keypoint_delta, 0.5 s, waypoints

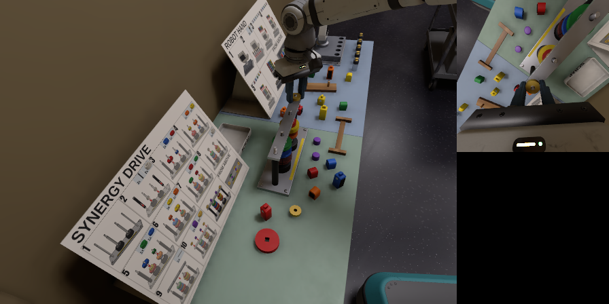R 135 485 644, 0 100 0, -93 0 -36, 27. Camera 638, -9 73 67, 99 12 0

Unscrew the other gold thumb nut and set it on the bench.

R500498499511500500490500500
